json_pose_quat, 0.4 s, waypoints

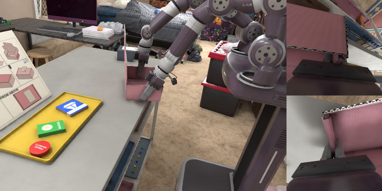R 562 -62 843, 8 2 -100, -37 93 -1, 13. L 479 152 825, 46 18 -87, -38 93 -1, 14. Base. Camera 287 979 1283, 20 -86 -47, -96 -27 10
{"right": {"position": [0.562, -0.062, 0.843], "rotation": [0.042, -0.190, 0.981, 0.004], "gripper": 0.013}, "left": {"position": [0.479, 0.152, 0.825], "rotation": [0.250, -0.188, 0.949, 0.047], "gripper": 0.014}, "base": [0.000, 0.000, 0.000]}

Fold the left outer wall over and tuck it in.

{"right": {"position": [0.561, -0.060, 0.843], "rotation": [0.036, -0.190, 0.981, 0.007], "gripper": 0.000}, "left": {"position": [0.479, 0.152, 0.815], "rotation": [0.256, -0.186, 0.947, 0.051], "gripper": 0.029}}
